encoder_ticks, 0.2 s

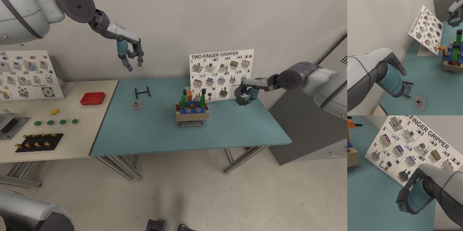R joints 109 63 -93 103 76 -43 15, 768 -284 101, 3 3 -100, 87 49 4, 24, tips 21 26 153, 22 87 155, 9 55 79. L joints 147 69 -114 116 89 -56 24, 678 286 298, 0 0 -100, -90 44 0, 19, tips 21 -31 153, 22 -86 155, 8 -54 92. Torso joints 459. Base. Head 11 51. Camera 202 14 561, 62 12 -77, 18 -98 0
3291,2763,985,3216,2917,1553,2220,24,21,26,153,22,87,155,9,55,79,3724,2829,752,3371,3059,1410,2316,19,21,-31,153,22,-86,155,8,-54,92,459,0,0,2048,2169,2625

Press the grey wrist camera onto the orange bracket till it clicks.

3312,2732,977,3253,2772,1494,2458,9,22,42,150,24,72,151,9,55,79,3724,2829,752,3371,3059,1410,2315,18,22,-31,153,22,-85,155,8,-54,92,458,0,0,2048,2169,2625
